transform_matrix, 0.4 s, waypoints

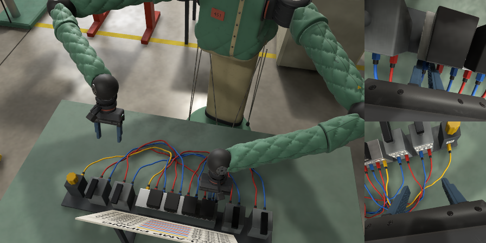R 819 -218 1068, 34 7 -94, 22 -98 0, 70. L 830 215 918, 25 6 -96, 23 -97 0, 13. Base. Camera 1284 293 1991, -55 -25 -79, -41 91 0
right matrix: 0.917 0.217 0.336 0.819 0.204 -0.976 0.074 -0.218 0.344 0.000 -0.939 1.068; gripper: 0.070
left matrix: 0.940 0.227 0.255 0.830 0.218 -0.974 0.063 0.215 0.263 -0.004 -0.965 0.918; gripper: 0.013
base: 0.000 0.000 0.000

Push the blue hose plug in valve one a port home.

right matrix: 0.917 0.217 0.336 0.818 0.204 -0.976 0.074 -0.218 0.344 0.000 -0.939 1.068
left matrix: 0.941 0.229 0.251 0.835 0.220 -0.973 0.064 0.217 0.259 -0.005 -0.966 0.918; gripper: 0.000
base: 0.000 0.000 0.001
